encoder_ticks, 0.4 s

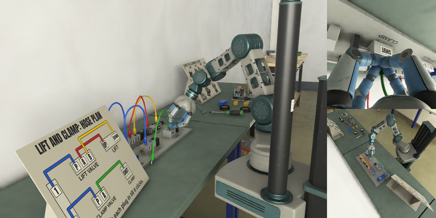R joints 56 -49 22 110 -35 28 -86, 588 -18 60, 29 47 -83, -25 88 41, 8, tips 0 -13 152, 7 0 150, 0 14 154, -15 0 154. Torso joints 543. Base. Camera -464 916 521, 74 -62 -26, -65 -76 -3
2690,1489,2298,3300,1649,2366,1075,8,0,-13,152,7,0,150,0,14,154,-15,0,154,543,0,0,2048

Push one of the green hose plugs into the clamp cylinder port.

2717,1498,2266,3308,1627,2402,1068,55,0,-39,158,34,0,158,0,35,158,-38,0,158,543,0,0,2048
